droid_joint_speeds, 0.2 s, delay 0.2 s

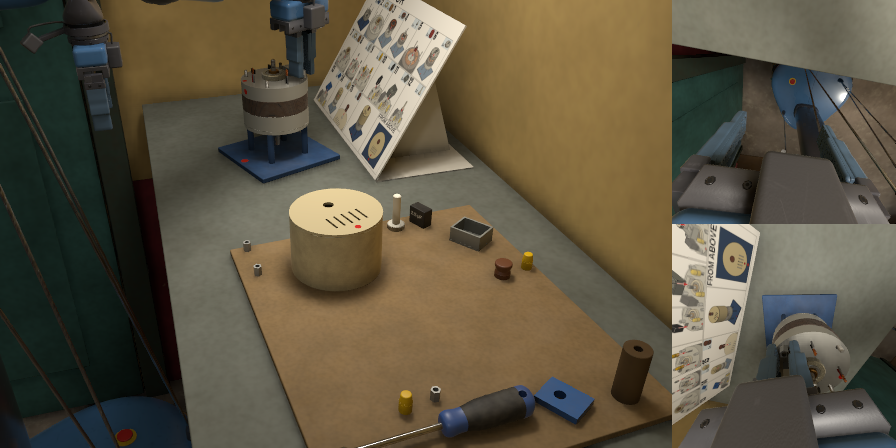R joints -44 42 54 0 -96 103, 509 192 1026, 0 0 -100, -87 -50 0, 16. L joints -3 -47 140 0 -94 3, 161 211 977, 0 0 -100, 0 -100 0, 94. Torso joints 830. Base. Camera 246 -959 1406, 23 83 -51, 96 -28 -1

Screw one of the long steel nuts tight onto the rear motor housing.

[0.00, 0.00, -0.01, 0.00, 0.01, -1.99, 0.83, 0.00, 0.00, 0.00, 0.00, 0.00, 0.00, 0.00, 0.000, 0.000, 0.000, 0.00]
